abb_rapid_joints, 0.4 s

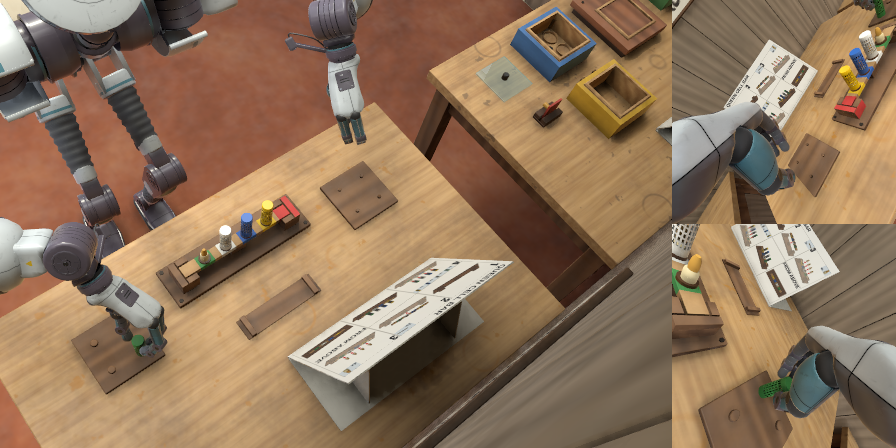R joints 129 64 -87 125 59 -64 28, 722 -221 77, 23 -21 -95, 82 57 7, 26, tips 21 34 153, 30 79 155, 6 80 154. L joints 149 91 -88 135 79 -75 20, 567 391 190, 15 21 -96, -93 37 -7, 32, tips 21 -32 153, 30 -84 154, 6 -84 154. Torso joints 280. Base. Camera 1194 -291 1449, -31 36 -88, 57 81 14
T_ROB_R: MoveAbsJ [128.6,63.7,-87.5,124.7,59.0,-64.2,28.2], vmax, fine, tool0;
T_ROB_R: g_MoveTo 25.7;
T_ROB_R: Set_thumb [21.3,33.5,153.0];
T_ROB_R: Set_index [29.7,78.9,154.8];
T_ROB_R: Set_middle [5.7,80.3,154.4];
T_ROB_L: MoveAbsJ [149.4,90.9,-88.3,135.5,79.2,-75.1,20.5], vmax, fine, tool0;
T_ROB_L: g_MoveTo 32.3;
T_ROB_L: Set_thumb [21.1,-31.6,153.0];
T_ROB_L: Set_index [29.9,-83.9,154.1];
T_ROB_L: Set_middle [5.8,-84.5,154.0];
Set_torso [279.7];
Set_base [0.0,0.0,0.0];

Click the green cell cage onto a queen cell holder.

T_ROB_R: g_MoveTo 16.6;
T_ROB_R: Set_thumb [21.3,34.5,153.1];
T_ROB_R: Set_index [29.7,74.7,154.0];
T_ROB_R: Set_middle [5.7,72.3,154.4];
T_ROB_L: g_MoveTo 32.4;
T_ROB_L: Set_thumb [21.1,-31.3,153.0];
T_ROB_L: Set_middle [5.8,-84.4,154.0];
